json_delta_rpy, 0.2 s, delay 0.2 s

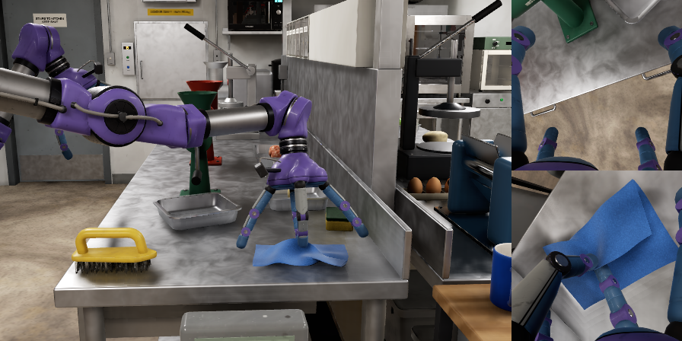R 734 -464 916, -17 -29 -94, 64 69 -33, 0, tips 0 -11 179, 126 0 172, 1 8 182, -129 0 170. L 629 153 1092, 46 -23 -85, -37 -93 5, 195, tips 0 110 179, 110 0 179, 0 -110 179, -110 0 179. Camera -88 -1166 1308, 68 70 -22, 71 -70 0

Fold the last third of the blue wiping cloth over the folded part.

{"right": {"position": {"x": 8.1, "y": 9.9, "z": 14.8}, "rotation": {"roll": 2.1, "pitch": -1.0, "yaw": 1.1}, "grip": 0.17, "thumb": {"thumb_x": 0.0, "thumb_y": -0.3, "thumb_z": 0.4}, "index": {"index_x": 2.1, "index_y": 0.0, "index_z": -1.9}, "middle": {"middle_x": 0.6, "middle_y": -2.3, "middle_z": -1.9}, "ring": {"ring_x": -1.1, "ring_y": 0.0, "ring_z": -1.3}}}
